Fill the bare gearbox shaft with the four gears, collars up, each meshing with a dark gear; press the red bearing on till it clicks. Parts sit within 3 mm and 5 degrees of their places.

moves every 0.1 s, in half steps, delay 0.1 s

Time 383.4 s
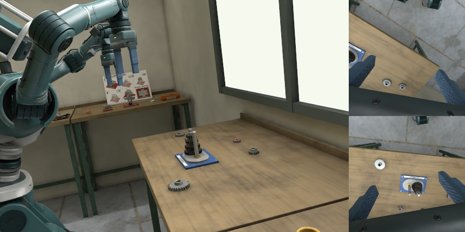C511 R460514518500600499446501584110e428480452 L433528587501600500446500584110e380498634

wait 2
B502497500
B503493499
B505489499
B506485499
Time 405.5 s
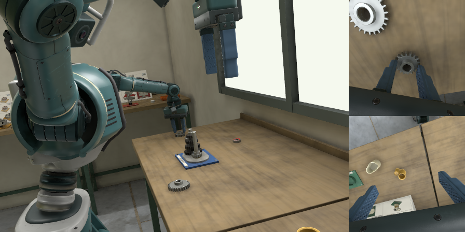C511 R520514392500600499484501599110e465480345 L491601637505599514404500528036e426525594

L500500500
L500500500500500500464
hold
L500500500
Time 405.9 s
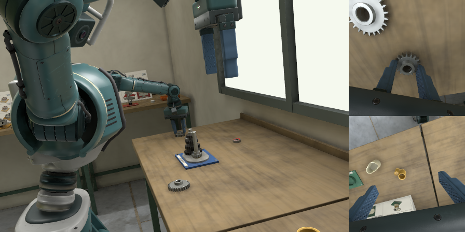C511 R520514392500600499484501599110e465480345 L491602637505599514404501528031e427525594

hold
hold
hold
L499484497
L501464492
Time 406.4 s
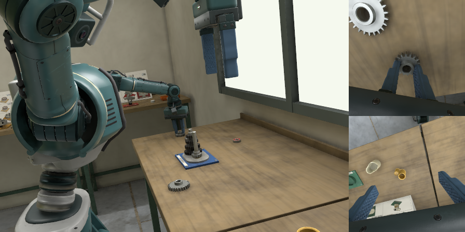C511 R520514392500600499484501599110e465480345 L491602637505599514404501528025e427525594

L504446469
L507436442
L513440419500498500500
L518450408
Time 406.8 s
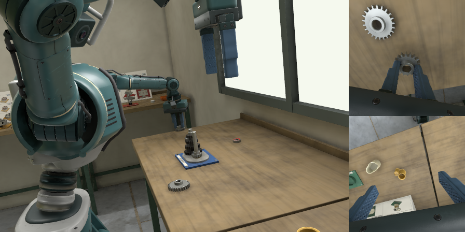C511 R520514392500600499484501599110e465480345 L492592630505599514404501528025e421524594

L518456401
L517458399497498501500
L515460398
L517460399
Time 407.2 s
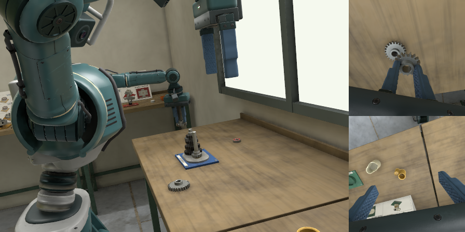C511 R520514392500600499484501599110e465480345 L495582610504599514404501527025e418524594

L519460399500498500500
L518458401e529480497
L518458401e536474498
L516462400
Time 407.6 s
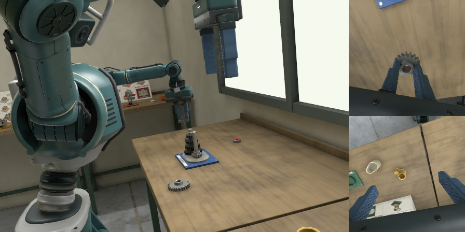C511 R520514392500600499484501599110e465480345 L499573589504599514403500526025e422522594

L515472398499498502500
L517484394
L518498392
L516506392498500499500
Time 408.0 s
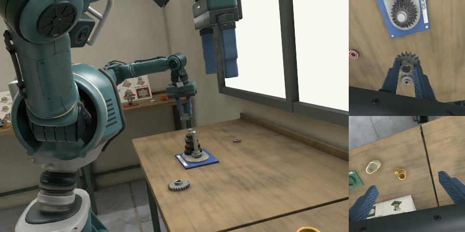C511 R520514392500600499484501599110e465480345 L502567567504599514403500525025e433516593

L518510397498498499500e572476479
L520512406e572474474
L515510428e559480475
L509506454
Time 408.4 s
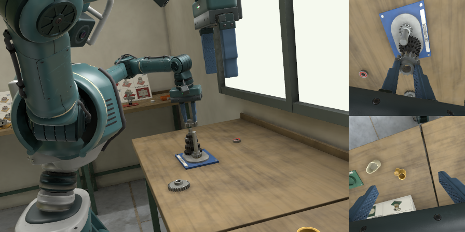C511 R520514392500600499484501599110e465480345 L506569544504599514403500524025e449511588

L503502477
hold
hold
hold
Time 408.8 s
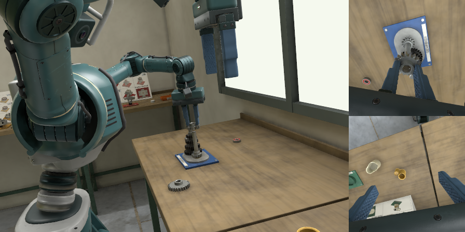C511 R520514392500600499484501599110e465480345 L507570538504599514403500524025e454510586

L500506500500498500500
L500516500
L497520501
L497520501
L500528500
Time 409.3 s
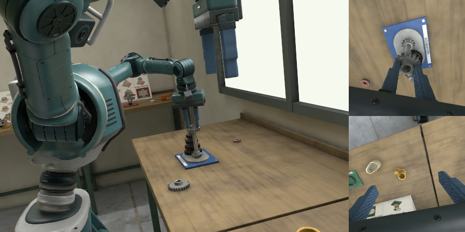C511 R520514392500600499484501599110e465480345 L507572538504599514403500523025e454511586

L500540500
L501550498
L501554498
L500546500
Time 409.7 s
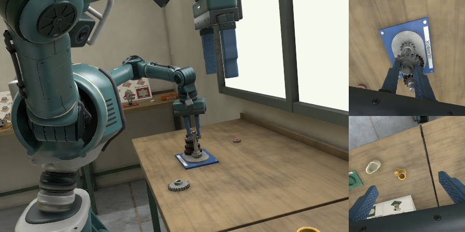C511 R520514392500600499484501599110e465480345 L507581538503599514403500523025e455514586

L498530499
L498514499
hold
hold
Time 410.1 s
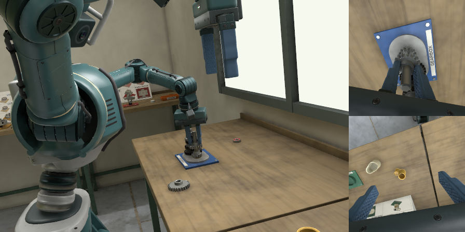C511 R520514392500600499484501599110e465480345 L507588538504599514403500523025e456517586

hold
L500502500
L500506500
L500510500
L500512500e503498499
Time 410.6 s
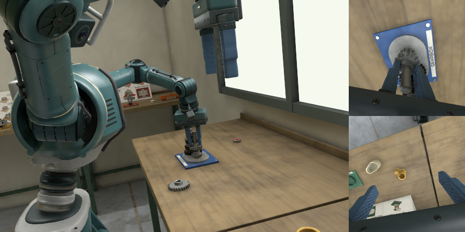C511 R520514392500600499484501599110e465480345 L507589538504599514403500523025e456517586

L500512500e503498499
L502510501e503500499
L502506501
L500502500
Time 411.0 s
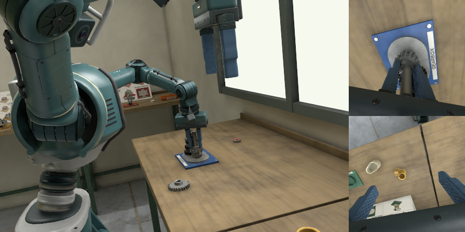C511 R520514392500600499484501599110e465480345 L507591538504599514403500523025e457517585

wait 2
L500500500500500500515
L500498500500500500508
L500496500
L500492500
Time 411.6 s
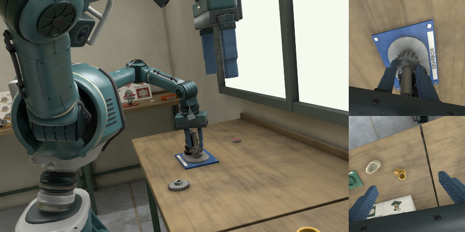C511 R520514392500600499484501599110e465480345 L507591538504599514403500523033e457517585

L499478502
L499462502
L500434500
L498414504
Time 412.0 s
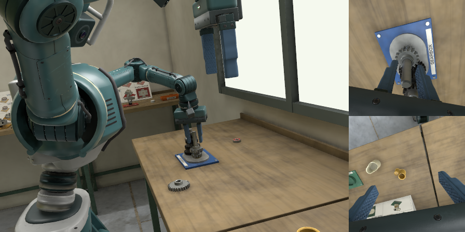C511 R520514392500600499484501599110e465480345 L507585538504599514403500523033e456516586

L497418532
L497440562497500501500
L497468588495502502500e436504523
L496488601495502502504e434514522
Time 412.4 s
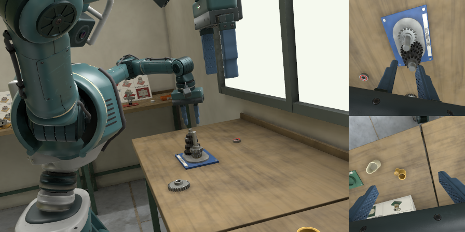C511 R520514392500600499484501599110e465480345 L507570547504599512403501523033e449512588

L492502605496502500500e436522518
L491510607496502500500e442524514
L494520606495502502500e455520509
L495530602497502503500
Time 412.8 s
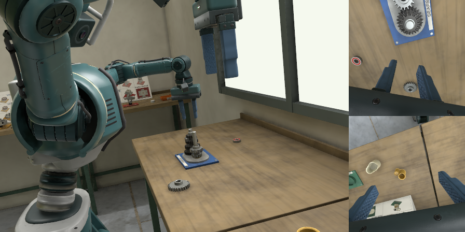C511 R520514392500600499484501599110e465480345 L505570570503600508403501525037e435516593

L499540600497502501500
L499548600496502500507
L497550599496502500500
L495550598497502501500
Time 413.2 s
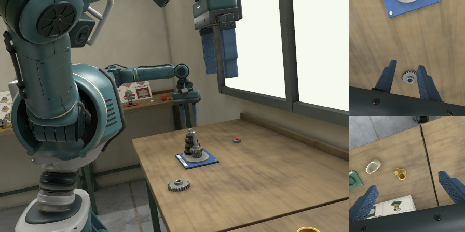C511 R520514392500600499484501599110e465480345 L505579592502600504404501526042e429520594

L497548592497502501500
L500546587497502501500
L500536567497502501500
L502524542e517498496
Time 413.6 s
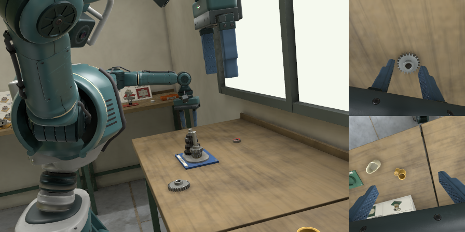C511 R520514392500600499484501599110e465480345 L504590611500600501404500528044e431522593

L502510520e512494498
L502502505
hold
hold
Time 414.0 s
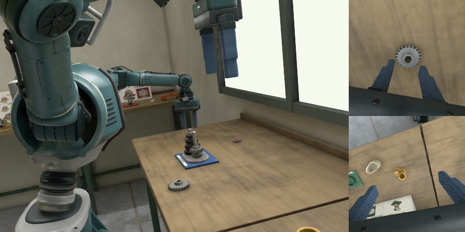C511 R520514392500600499484501599110e465480345 L504592615500600500404500528044e434522593

L500510500
L498520499500500500492
L498534499
L497542501
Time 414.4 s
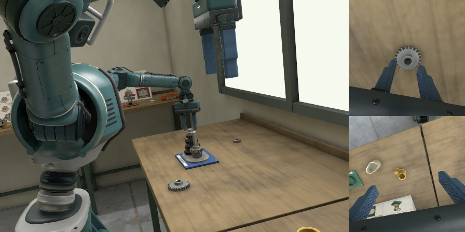C511 R520514392500600499484501599110e465480345 L504595615500600501404500528036e434522593

L497538501
L497528501
L498514499
hold
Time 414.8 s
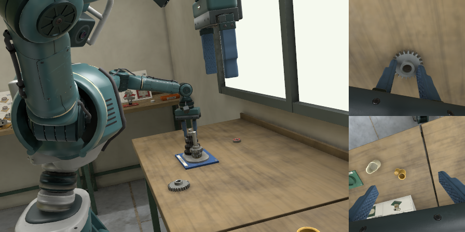C511 R520514392500600499484501599110e465480345 L504602615500600500404500528036e435524593

L500500500
L499500502500500500464
hold
L500500500
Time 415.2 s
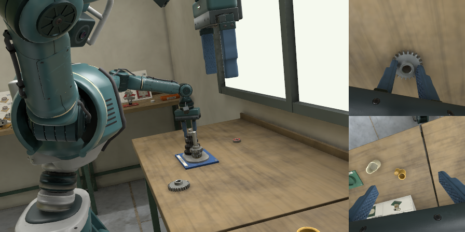C511 R520514392500600499484501599110e465480345 L504602615500600501404500528029e435524593

hold
hold
hold
L501484498
L499464493
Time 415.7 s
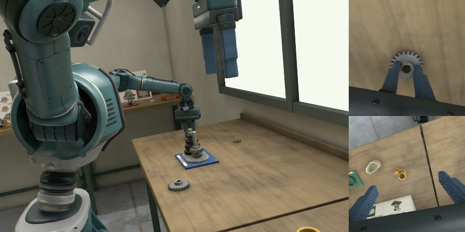C511 R520514392500600499484501599110e465480345 L503602615500600500404500528025e435524593

L499440471
L501426446
L502424425
L503428412498502499500
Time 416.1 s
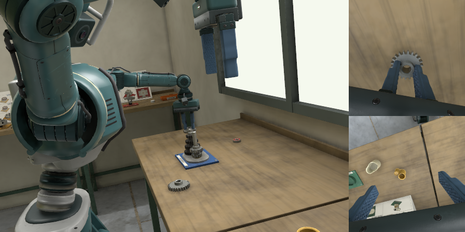C511 R520514392500600499484501599110e465480345 L504589607501600501404500528025e431523594

L504434408
L506436405
L507436403499502502500e512476497
L507438403e519476497
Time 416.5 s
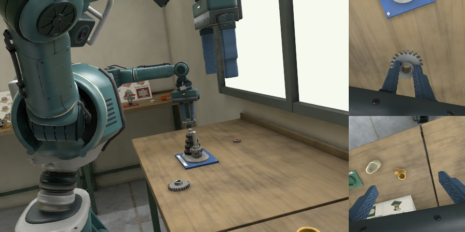C511 R520514392500600499484501599110e465480345 L504575587501600500404501529025e428521594

L504452399500502500500e526482496
L504474395e528482495
L505494391497502501500
L509506388
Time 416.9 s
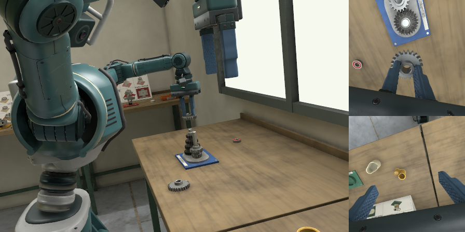C511 R520514392500600499484501599110e465480345 L505567566501600501405501530025e433516593

L507510388500502500500
L505508396500502500500
L504506419
L504504450
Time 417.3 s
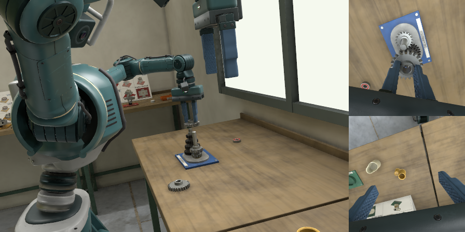C511 R520514392500600499484501599110e465480345 L506569543500600501405500532025e445513590

L501502477
L501500492
hold
hold
L503508499500502500500
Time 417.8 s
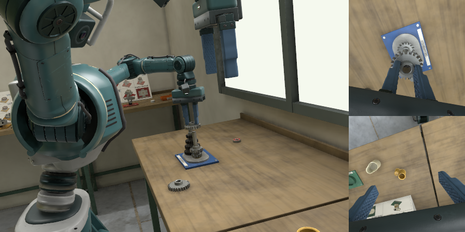C511 R520514392500600499484501599110e465480345 L506569538500600500405500532025e450512588

L504518500e505498498
L503522499
L503522499
L500532500
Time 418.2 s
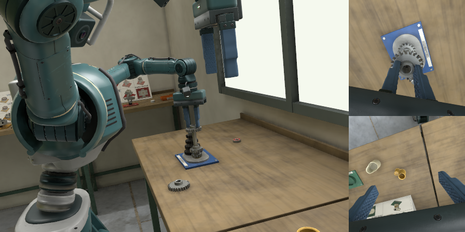C511 R520514392500600499484501599110e465480345 L507573538500600500405500532025e451512588

L499542502
L500542500
L501532498
L500516500
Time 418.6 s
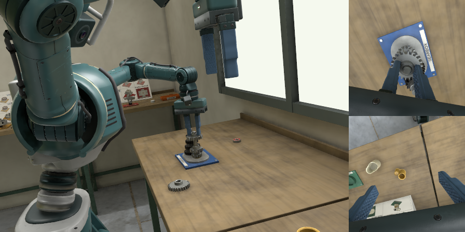C511 R520514392500600499484501599110e465480345 L507581538500600500405500532025e451515588

L500504500
hold
hold
L500502500
L501506498
